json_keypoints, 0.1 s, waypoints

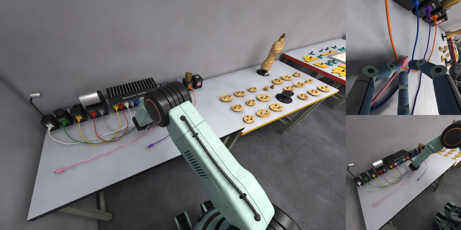R 618 -8 27, 47 -72 -50, -59 -68 43, 15, tips 0 -14 147, 16 10 147, -12 7 147. Base. Camera 47 181 681, 62 -24 -75, -37 -93 0
{"arm": {"points": [561.3, 78.6, 87.5, 628.3, 3.8, 19.5, 607.7, -20.2, 34.6], "thumb": [0.0, -13.8, 146.8], "index": [16.4, 9.6, 146.6], "middle": [-11.9, 7.0, 146.7]}, "base": [0.0, 0.0, 0.000]}

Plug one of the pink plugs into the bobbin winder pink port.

{"arm": {"points": [562.7, 80.1, 83.5, 630.3, 6.0, 15.3, 609.4, -18.5, 30.5], "thumb": [0.0, -13.7, 146.8], "index": [16.5, 9.7, 146.6], "middle": [-12.7, 7.5, 146.8]}, "base": [-0.6, 0.0, 0.000]}
